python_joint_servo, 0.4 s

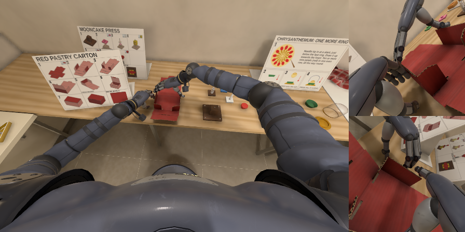R joints 69 17 -88 65 101 -45 -44, 588 29 50, 1 6 -100, 18 98 6, 96, tips 15 -37 106, 26 140 101, 4 145 110, -17 142 101, -31 124 85. L joints 16 44 -42 107 18 -29 29, 544 148 38, 39 -21 -90, -79 43 -44, 48, tips 15 -16 124, 21 -78 126, 4 -78 125, -12 -79 122, -27 -81 109. Torso joints 720. Base. Camera 116 1 614, 50 0 -87, 0 -100 0
right.servo_j([1.207, 0.303, -1.529, 1.140, 1.761, -0.791, -0.767])
right.gripper.move(0.096)
right.move_thumb(0.015, -0.037, 0.106)
right.move_index(0.026, 0.140, 0.101)
right.move_middle(0.004, 0.145, 0.110)
right.move_ring(-0.017, 0.142, 0.101)
right.move_little(-0.031, 0.124, 0.085)
left.servo_j([0.287, 0.763, -0.733, 1.875, 0.310, -0.506, 0.499])
left.gripper.move(0.048)
left.move_thumb(0.015, -0.016, 0.124)
left.move_index(0.021, -0.078, 0.126)
left.move_middle(0.004, -0.078, 0.125)
left.move_ring(-0.012, -0.079, 0.122)
left.move_little(-0.027, -0.081, 0.109)
torso.move(0.720)
base.move(0.000, 0.000, 0.000)

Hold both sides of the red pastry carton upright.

right.servo_j([1.217, 0.274, -1.554, 1.108, 1.735, -0.810, -0.741])
right.move_middle(0.005, 0.145, 0.109)
right.move_ring(-0.017, 0.141, 0.100)
left.servo_j([0.211, 0.845, -0.689, 1.949, 0.310, -0.482, 0.525])
left.gripper.move(0.047)
left.move_index(0.021, -0.077, 0.125)
